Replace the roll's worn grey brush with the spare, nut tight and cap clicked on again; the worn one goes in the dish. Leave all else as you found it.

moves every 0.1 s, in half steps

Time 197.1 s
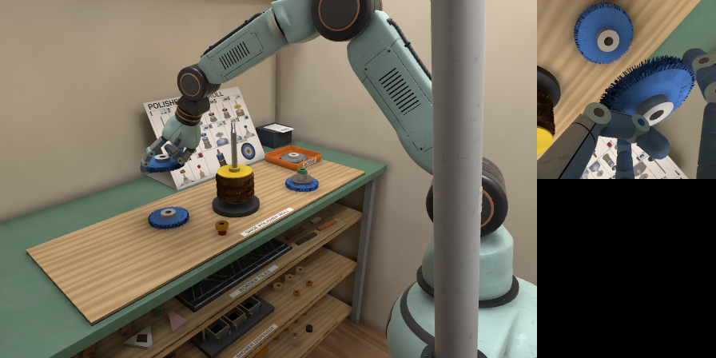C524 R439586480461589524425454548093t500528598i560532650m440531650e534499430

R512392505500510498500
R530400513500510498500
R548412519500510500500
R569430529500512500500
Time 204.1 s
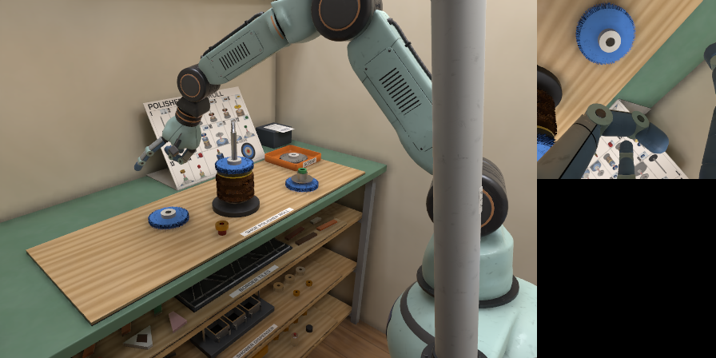C524 R439593480462589524424455546115t500528602i573542645m427542646e534499429

R502610500498492500500t500500497
R502604500500492500500
R502580500500494502500
R502556500
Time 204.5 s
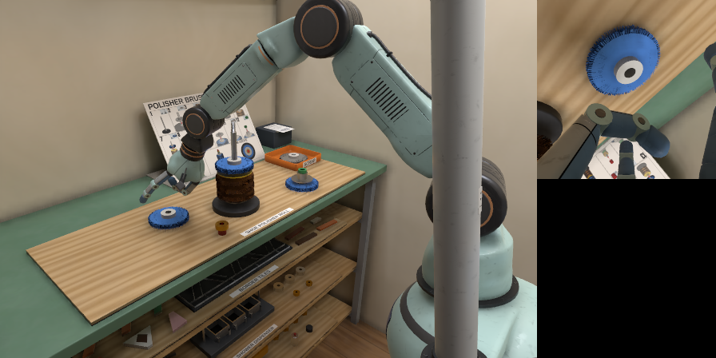C524 R439613480460589522422455543115t500528599i573542645m427542646e528506434

R500528500500498500500t500500501
R500508500
Rt500500501
Rt500500501
R500504500t500499499
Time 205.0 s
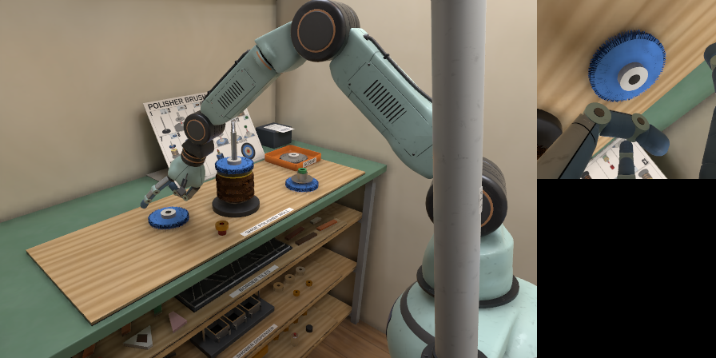C524 R439615480460589522421455542115t500528601i573542645m427542646e526508435

R502518500
R502536500t500499500
R502554500t500500499
R500560500t500499497
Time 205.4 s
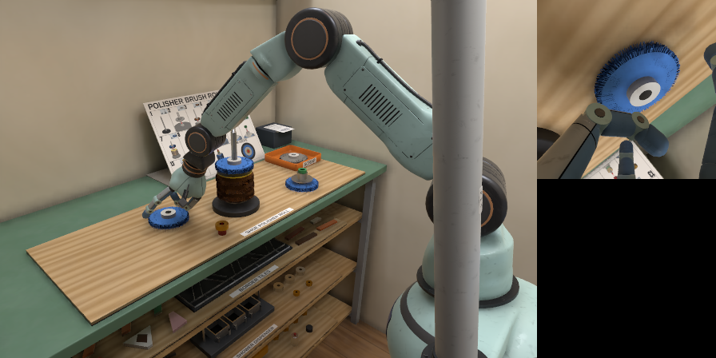C524 R440624480461589522421455542114t500527599i573542645m427542646e524511436

R500550500t500499498
R500532500t500499498
R500516500
hold
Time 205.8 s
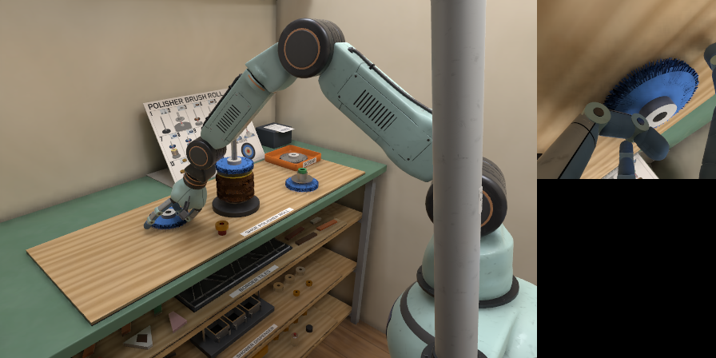C524 R440630480460589522421455542114t500526597i573542645m427542646e521515438

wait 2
Rt500500501i496498501m501500500
Rt500501501i486492505m513493505
Rt500501501i486492505m514492505
Rt500501501i486492504m514492504
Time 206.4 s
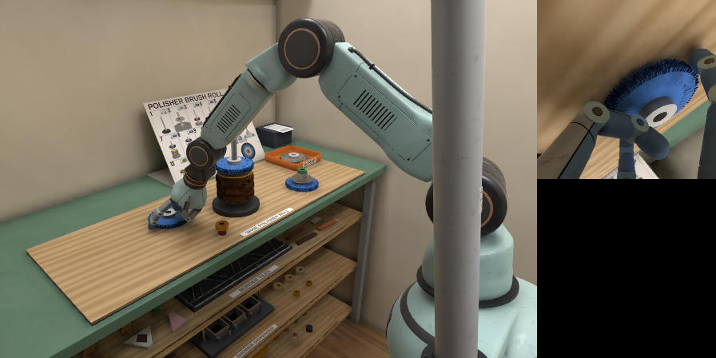C524 R440630480460589522421455542097t500527598i562535650m438536650e521515438

Rt500501502i486492503m514492503
Rt500500501i485493503m514492503
Rt500499498i485494502m515493502
Rt500499498i485495502m515495502
Rt500499498
Ri485496502m515497502
hold
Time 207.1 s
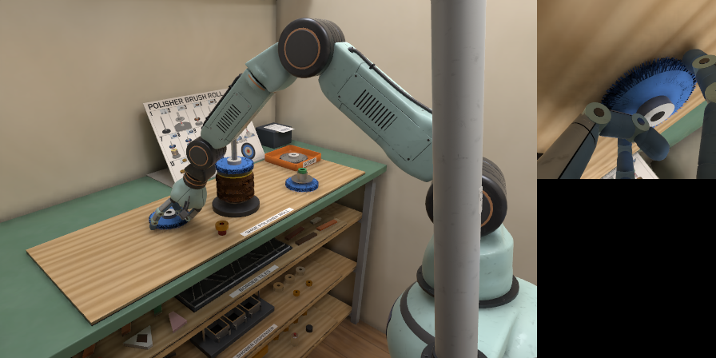C524 R439630480460589522422455542092t500526596i560532650m439532650e521515437

hold
R498490500
R496474501
R497448503
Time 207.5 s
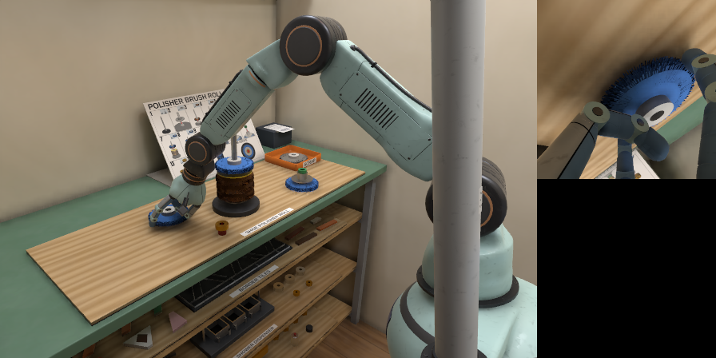C524 R439627480461589522421455542092t500526596i560531650m439532650e522514437

R499426502
R500408500500504500500
R498400499500506500500
R498396500500508500500
